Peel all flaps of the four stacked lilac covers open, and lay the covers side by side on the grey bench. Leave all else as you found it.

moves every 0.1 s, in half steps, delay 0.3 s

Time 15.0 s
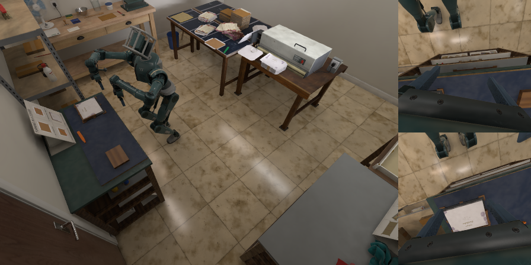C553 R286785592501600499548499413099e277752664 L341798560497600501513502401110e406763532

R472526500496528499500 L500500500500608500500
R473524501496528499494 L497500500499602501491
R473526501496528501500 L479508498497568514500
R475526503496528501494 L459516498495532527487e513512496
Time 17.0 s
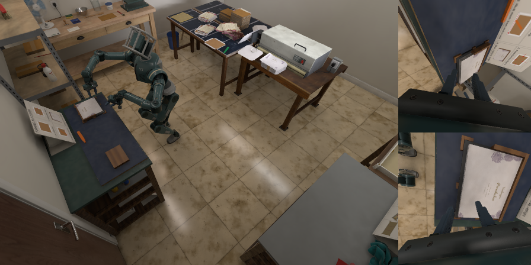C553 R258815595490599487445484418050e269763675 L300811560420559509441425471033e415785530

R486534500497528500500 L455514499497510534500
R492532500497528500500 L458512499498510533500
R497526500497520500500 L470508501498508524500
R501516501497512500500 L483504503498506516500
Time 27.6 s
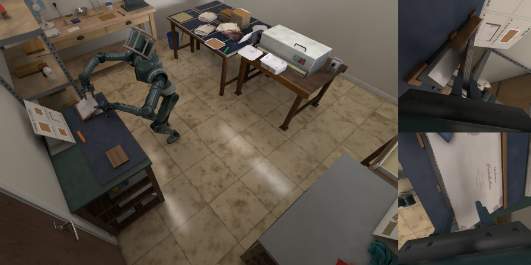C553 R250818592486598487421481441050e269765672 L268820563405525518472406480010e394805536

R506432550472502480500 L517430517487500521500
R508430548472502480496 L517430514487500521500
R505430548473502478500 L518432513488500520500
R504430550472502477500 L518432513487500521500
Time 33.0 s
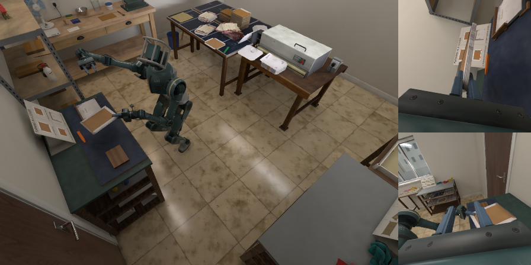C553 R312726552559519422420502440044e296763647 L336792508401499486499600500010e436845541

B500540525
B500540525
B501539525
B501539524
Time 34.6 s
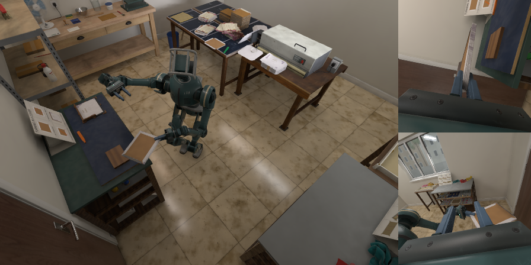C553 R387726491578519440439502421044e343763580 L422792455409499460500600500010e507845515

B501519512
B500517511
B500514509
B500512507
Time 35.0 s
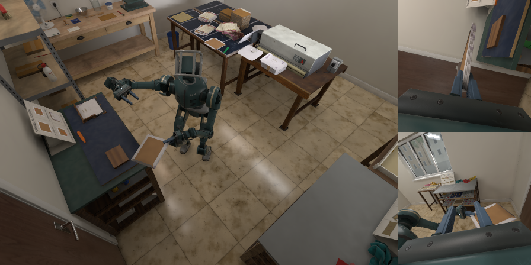C553 R401726483580519444442502418044e353763570 L437792449410499456499600500010e519845512

B501509506
B500507505
B500504503
hold
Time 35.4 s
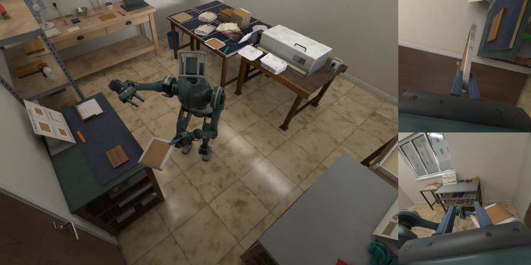C553 R410726479582519446445502417044e360763564 L447792445412499453499600499010e527845511

B502502502
B505505506
B508508510
B511511515
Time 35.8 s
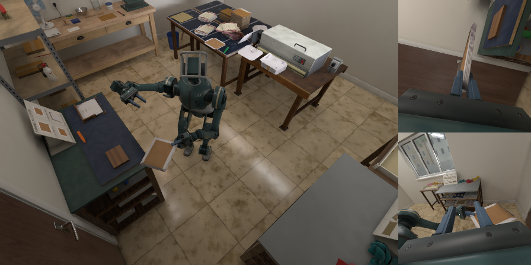C553 R412726477583519447446502416044e362763561 L450792444412499452500600500010e530845510

B515514519
B519517523
B521521527
B524524532
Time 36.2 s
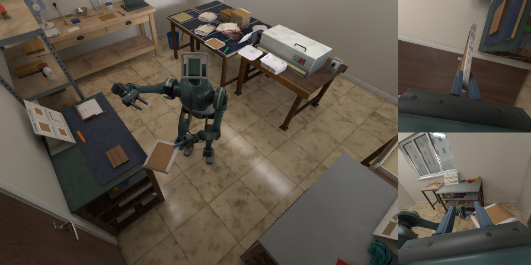C553 R418726470584519450449502414044e366763550 L458792438414499449500600499010e536845506

B527526535
B529529538
B531531541
B533534544
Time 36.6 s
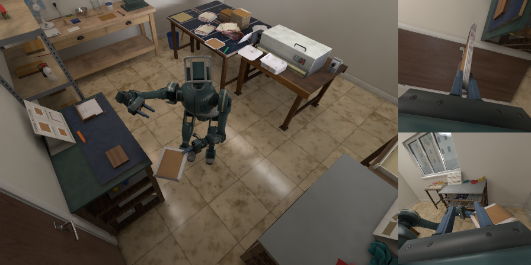C553 R432726454588519456455502411044e373763533 L473792425418499443500600499010e545845500

B535535547
B537537549
B538538550
B539539551
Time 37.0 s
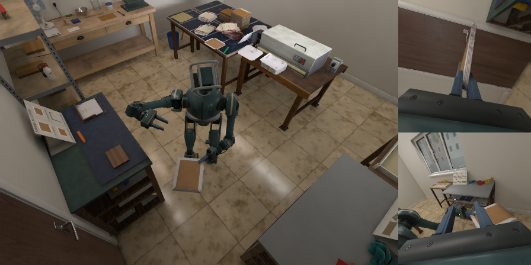C553 R457726431593519468467502406044e388763502 L502792407426499433500600499010e564845490

B540541553
B540542554
B540542554
B540541554
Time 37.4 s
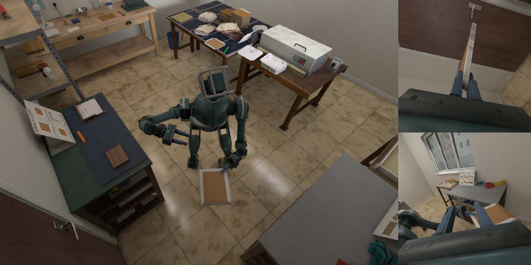C553 R491726407596519482481502402044e413763466 L539792390437499423500600499010e588845482

B540540554
B540540553
B539539551
B537538549
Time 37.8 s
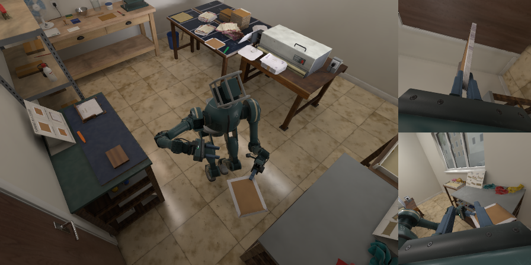C553 R532726387598519498498502400044e445763433 L582792379450499413500600499010e615845477

B536536548
B535535546
B532533543
B530530539
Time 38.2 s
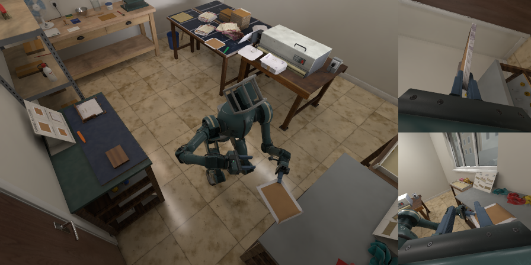C553 R578726373597519515515503401044e489763401 L629792374466499406500600499010e647845477

B528527537
B526525533
B523522529
B520519526
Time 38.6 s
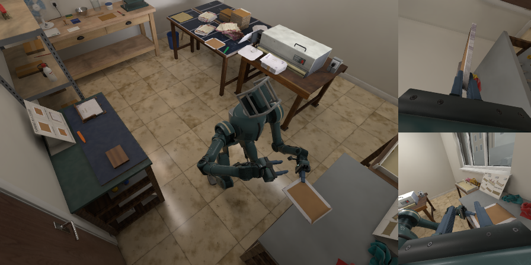C553 R614726369594519527528502404044e520763385 L664792376478499402500600499010e668845480

B516516522
B513513518
B510510513
B507506508
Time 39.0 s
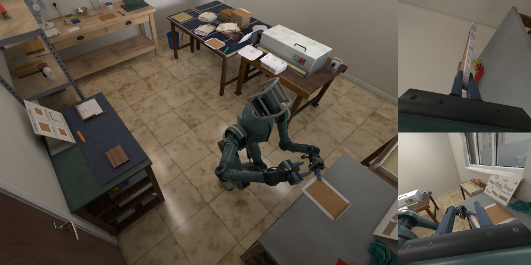C553 R635726368592519535535503406044e537763378 L685792379486499401500600499010e679845482

B503503504
hold
hold
hold
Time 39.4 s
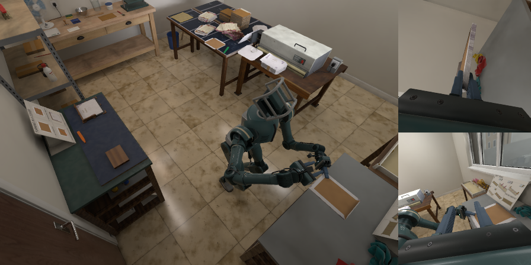C553 R647726369590519539539503408044e548763375 L696792381490499400500600499010e685845485

hold
hold
L500500500500500500500
hold
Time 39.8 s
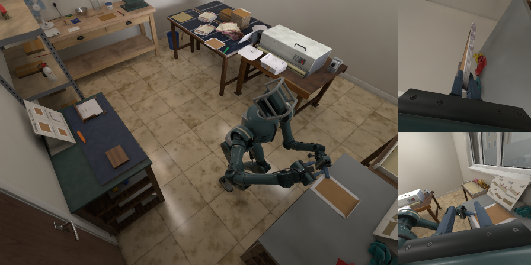C553 R647726369590519539539502408044e549763374 L696792382491499400500600499010e686845485

hold
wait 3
R504532507504510513500 L519524529
R505564514507520524500 L540550553
R505574517507524530500 L552560564
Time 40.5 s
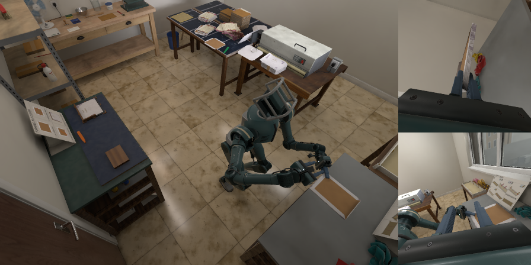C553 R647726369590519539539502408044e549763374 L696792382491500400500600500010e686845485

R501574513508522531500 L550556563
R500576511510522530500 L549556564
R500576514510524530500 L547554566497498500500
R501572516507524530500 L544556566
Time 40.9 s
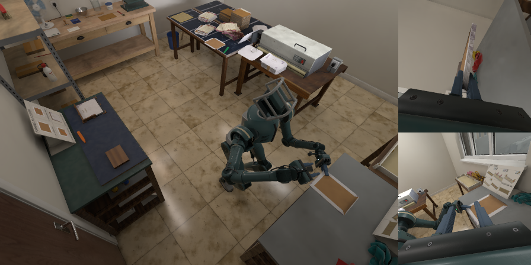C553 R648739372590534527525512404044e542764376 L704802393490500400500600500010e688850501

R501572516507522530500 L544562563
R500574517508522531500e499486504 L542570549e480508553
R498572518508522531500 L532578533
R500572520508522531500 L518586516497500500500
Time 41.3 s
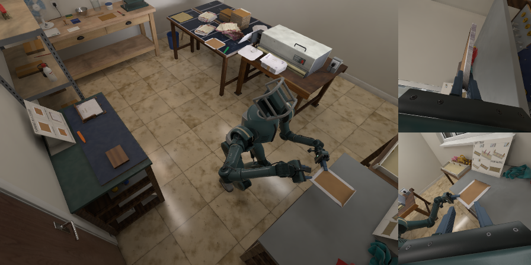C553 R648753374585550516506520402044e540764378 L713813406491499400500600499010e688852515

R501572521508524531500 L508586503
R503572523510524530500 L499572499
R505572523508522528500 L497550500
R511570520507522530500 L497532500
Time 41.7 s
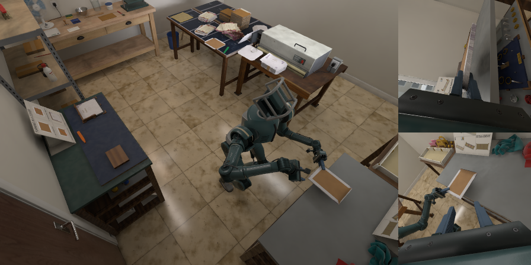C553 R648771379571570505482525405044e541760378 L720833414491498400500600498010e681854524

R514564517508522528500e547478491 L500520500500500500538
R508540511505514517500 L500508500
hold
hold
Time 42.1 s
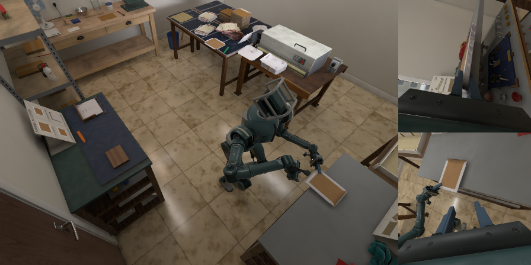C553 R649784383557582498463524410044e547758376 L720842413491499400500600499010e678855524

L500502500
hold
R501504501500502503500 L501500507
R511528509503510514500 L507496538
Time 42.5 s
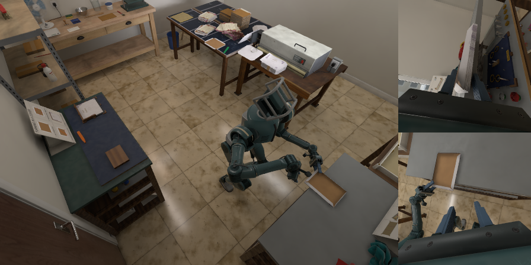C553 R650789384550586497455523414044e551757376 L720843413491499400500600499045e678855524

R521556516507518524500 L513490571
R525568517508522528500 L515474575
R524568516510524530500 L511454562499500501497
R524566516508524531500 L507432535497500500507
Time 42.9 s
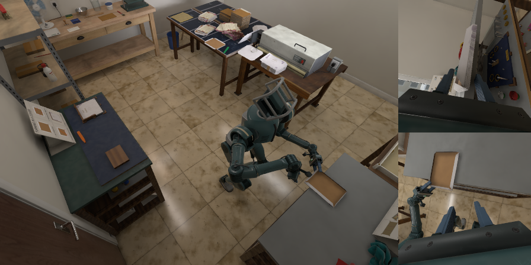C553 R651792385546589496451522415044e554756375 L720843417491499400500600499048e677855527

R524564519507522530500e583494502 L503416511
R524562519508522528500e582496507 L499408501500500500500
R522558517508522528500e576506507 L497410503
R515544513505516520500 L499430504
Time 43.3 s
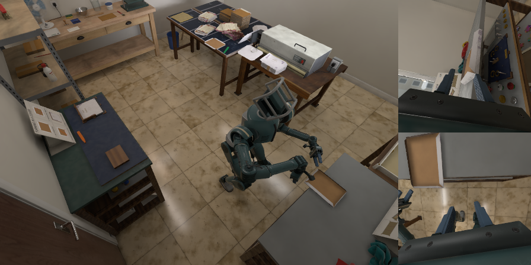C553 R657808390521598496432512428044e575754374 L722831430491498400500600498045e681852537

R510526510503510511500 L499452504
R504512504503504506500 L499472504
R501506501500502503500 L500488503
L503496500
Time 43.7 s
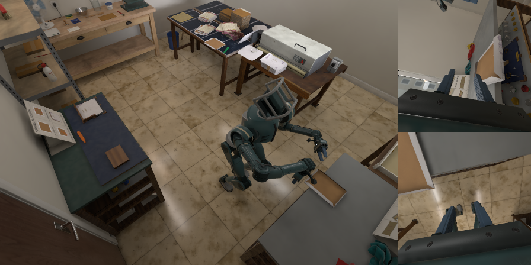C553 R661819393503600499421502438044e588755376 L722815431491498400500600498045e688849538

R500500500500500500500
L500500500
hold
hold
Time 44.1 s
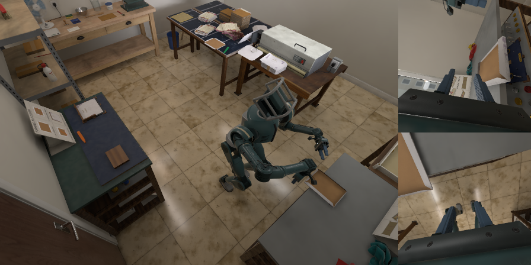C553 R661820394501600499420500440044e589756376 L722812431491498400500600498045e689849538

hold
hold
L500500503
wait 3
B504500500
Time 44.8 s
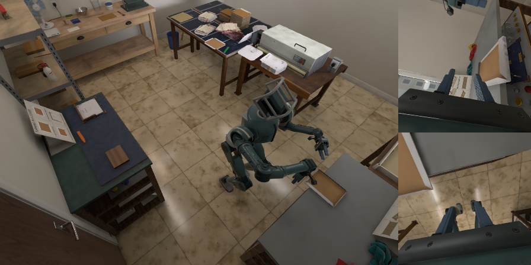C553 R661820394501600499420500440044e589756376 L722812432491498400500600498045e689849538

B515500500
B530499499
R503502497 L501502496 B544499499
B553499499
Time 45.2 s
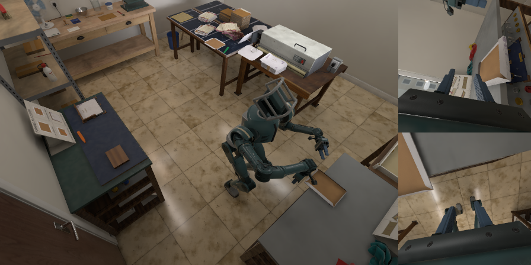C553 R662820392501600499420500440044e590756374 L723812430491498400500600498045e691849536

B557499499
B554499499
B545500499
B532500499
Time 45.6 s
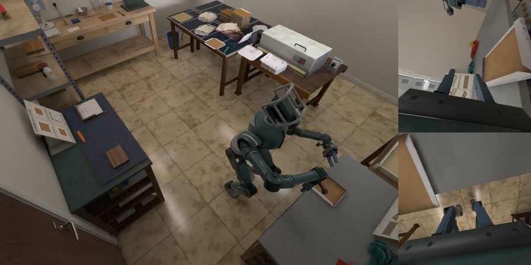C553 R673820377501600499420500440044e599756362 L734812415491498400500600498045e700849524

B516500500
hold
hold
hold
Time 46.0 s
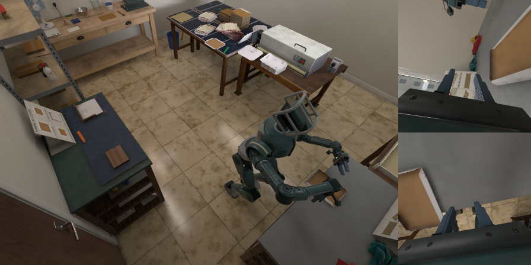C553 R684820362501600499420500440044e612756345 L745812399491498400500600498045e713849506

hold
hold
hold
R529520519
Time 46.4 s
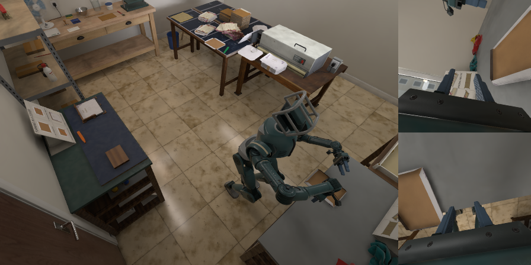C553 R684820363501600499420500440044e611756345 L745812400491498400500600498045e712849507

R557540539
R567548546
R565546540
R563548539
R558550536
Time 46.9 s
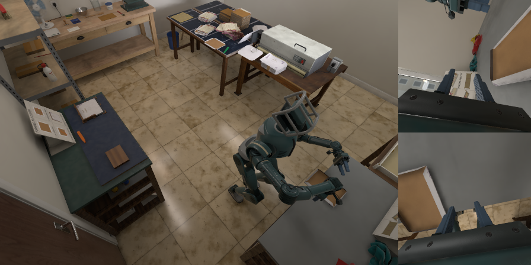C553 R692825368501600499420500440044e623759348 L745812400491498400500600498045e713849507

R525552517
R494554497
R487544490
R494526497
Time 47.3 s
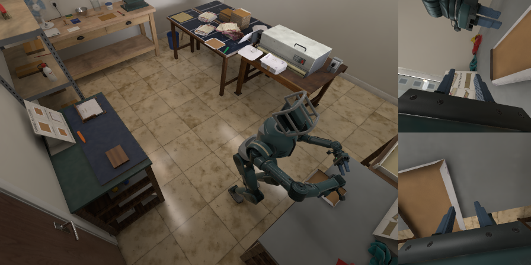C553 R704836376501600499420500440044e635765353 L745812400491498400500600498045e713849507

R499502501
R501490504
R517486514
R529490524 L500500500501500499500
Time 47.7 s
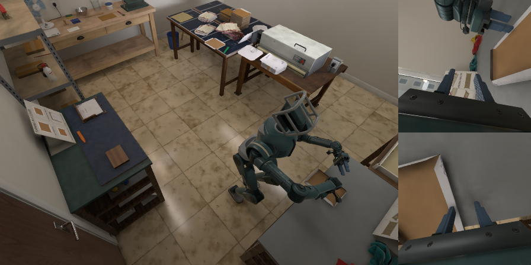C553 R702843375502600499420501440044e633768351 L745812400491498400500600498045e713849507

R521498519 L499508501510504493500
R504502504500500500460 L497516503520510489500
R496500496500500500460 L497520503526512486500
R496500496500500500460 L500520503527512485500
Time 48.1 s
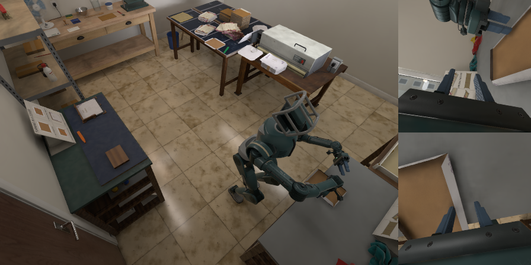C553 R706841379501600499420500440044e638768354 L745812400490499400501600499045e714848508

R497500497500500500467 L500520503526512483500
L500520503524512485500
L499520504526510486500
L499520504527510485500
